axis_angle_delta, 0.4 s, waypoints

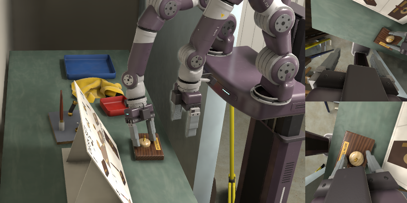R 391 -26 891, -12 40 -91, 97 26 -1, 60. L 352 173 1068, 0 0 -100, 0 -100 0, 94. Base. Camera 1005 1367 1847, -37 -81 -46, -92 37 8

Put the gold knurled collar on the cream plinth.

right position: 0.3 -1.0 2.0; rotation: -0.94 -0.34 -0.01 0.7; gripper: 4.5
left position: 0.0 0.0 0.0
base: 0.0 0.0 0.0
